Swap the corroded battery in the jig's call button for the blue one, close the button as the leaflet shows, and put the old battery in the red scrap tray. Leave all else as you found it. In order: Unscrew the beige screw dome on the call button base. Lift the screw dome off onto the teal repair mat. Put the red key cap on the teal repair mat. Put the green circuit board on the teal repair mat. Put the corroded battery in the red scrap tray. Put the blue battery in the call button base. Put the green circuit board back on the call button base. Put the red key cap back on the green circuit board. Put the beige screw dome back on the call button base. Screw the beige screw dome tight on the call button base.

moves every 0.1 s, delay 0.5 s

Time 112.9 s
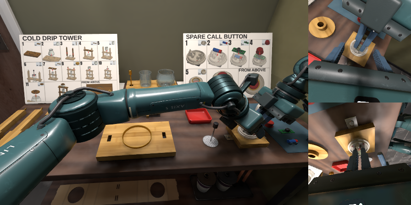C534 R575582333459591498505500400009e624520265 L572577332565571528539500408078e463545305

L505507502
L503505502
L503504501
hold
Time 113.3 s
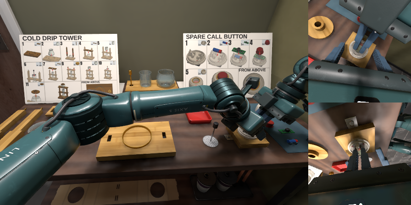C534 R575582333458591498505500400009e624520265 L574580333565571528539500408078e466546304

hold
hold
L500500501500500500495
L500501502500500500490
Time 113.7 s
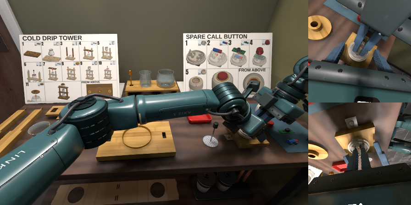C534 R575582333459591498505500400009e624520265 L576583334565571528539500408078e467548304

hold
L500501501
L500501500
hold
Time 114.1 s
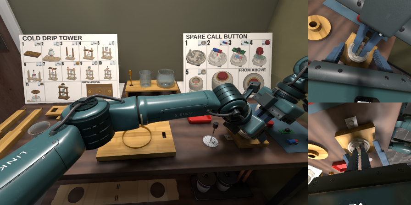C534 R575582333458591498505500400009e624520265 L577583334565571527539500408076e468548303

hold
hold
L499500500500500500492
hold
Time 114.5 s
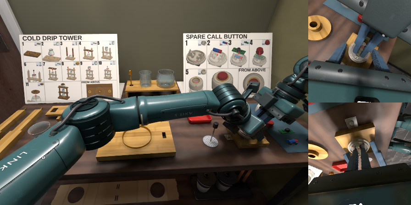C534 R575582333458591498505500400009e624520265 L577583334565571527539500408068e468548303

L500500500500500500492
R500500500 L500500501500500500492
L500500501
hold
L500500501500499500492
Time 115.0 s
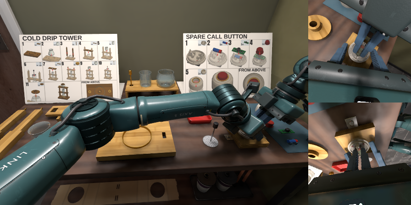C534 R575582333458591498505501400009e624520265 L577584334565571527539500408060e468548304

hold
hold
R500499499499500500495
hold
R499498500
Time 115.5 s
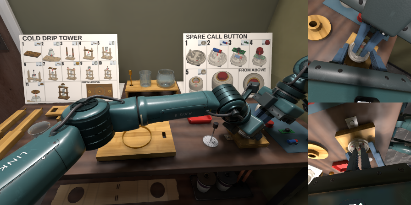C534 R575582333458591499505501400009e624520265 L577584334565571527539500408058e468548303

R499497500
R499495500
R499494500
R499494500
R500494500
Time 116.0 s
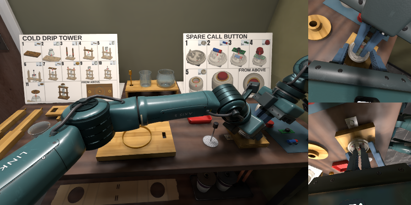C534 R575582333459591498505500400009e624520265 L577583334565571527539500408058e468548303

R500494500
R500495500
hold
hold
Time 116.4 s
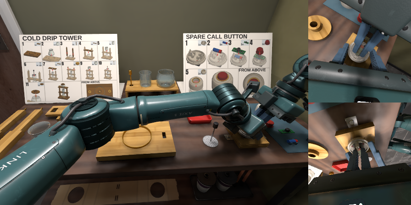C534 R575581333459591498505500400009e624520265 L577583334565571528539500408058e468548304

hold
R500498500
R500496500
R500494500
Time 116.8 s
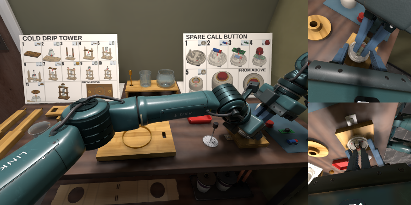C534 R575579333459591498505500400009e624519265 L577583334565571527539500408058e468548304

R500494501
R500494501e501503499
R501496500
hold
R500499500
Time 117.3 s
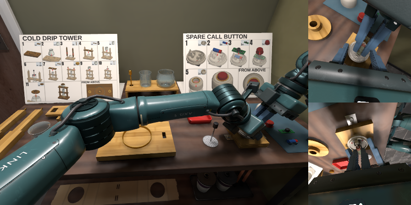C534 R575578333459591498505500400009e624519265 L577583334565571527539500408058e468548304

hold
hold
L500500501501500500520
hold
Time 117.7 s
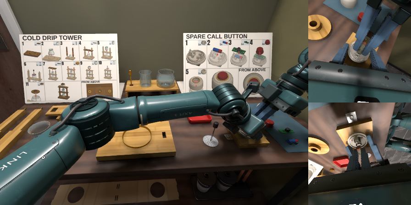C534 R576575333459591498505500400009e624520264 L577583334565571527539500408058e468548304

hold
L501500499
hold
hold
L499499499
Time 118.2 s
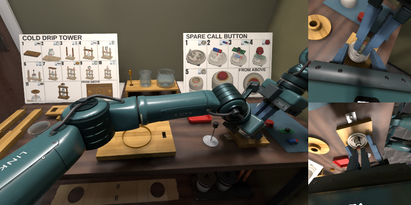C534 R575575333459591498505500400009e624519264 L577583335565571528539500408063e468548304

L495495497
L490489495
L485482492
L481478490
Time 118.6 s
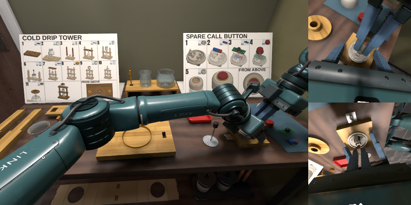C534 R575575333459591498505500400009e624519264 L577583334565571528539501408078e468548303

L481474489
L482473489
L483473488
L482474488
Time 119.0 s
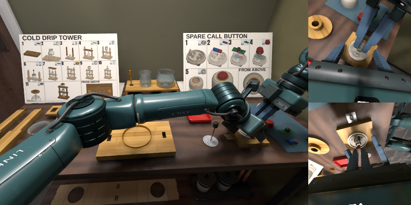C534 R575575333458591498505500400009e624519264 L574580333565571528539501408078e463545305

L478479489
L474484490
L470490491e472499502
L468493491
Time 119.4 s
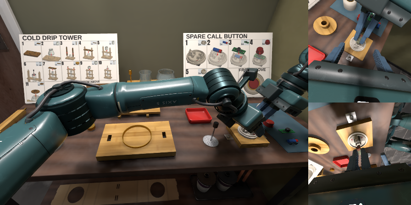C534 R575575333458591498505500400009e624519264 L566569328565571528539501408078e455539307

L467495491
L467496491
L467495491
L466496491
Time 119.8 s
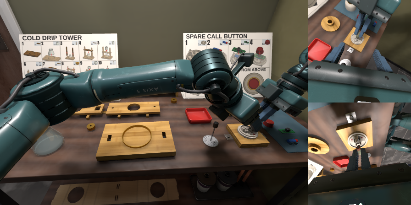C534 R575575333458591498505500400009e624519264 L556561324565571528539501408078e445536308

L466497492
L466497492
L467497492
L468497491
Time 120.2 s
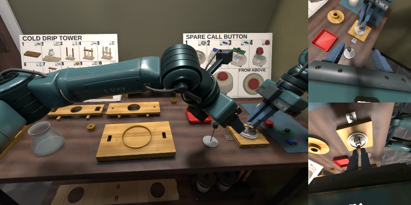C534 R575576333458591498505500400009e624520264 L542559320565571528539501408078e431536307

L474497492
L481498494
L490499497
hold
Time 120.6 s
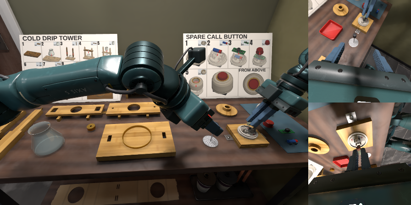C534 R575576333458591498505500400009e624520264 L527557316565571528539501408078e417537304

hold
R497498505
R492495510
R487494515
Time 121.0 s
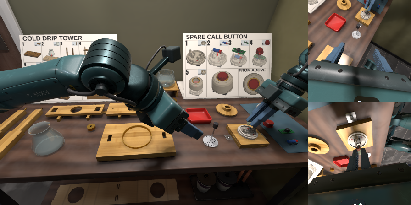C534 R575576333458591498505500400009e624520264 L517556313565571528539501408078e409537301

R483495518
R478497518
R475499517
R475501516
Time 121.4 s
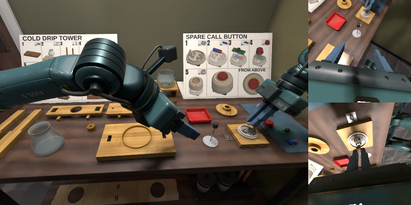C534 R574575335458591498505500400009e623518267 L517556313565571528539501408078e409537301

R475502516
R475502516
R474502516
R475502516
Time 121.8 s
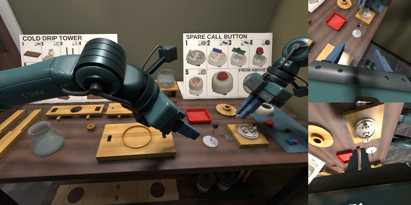C534 R566573342459591497505500400009e616514275 L517556313565571528539501408078e409537301

R476504516
R479510514
R481517510
R485516507
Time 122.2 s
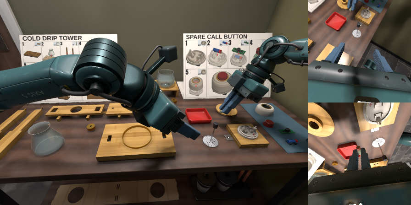C534 R556574349459591497505499400009e608512284 L517556313565571528539501408078e409537301

R489512505
R494506503
hold
hold
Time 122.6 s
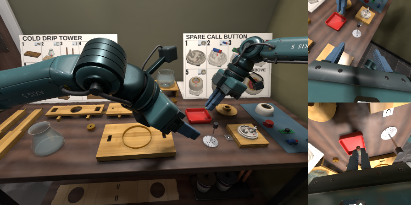C534 R546577355459591497505499400009e601512291 L517556313565571528539501408078e409537301

hold
hold
hold
R501500500
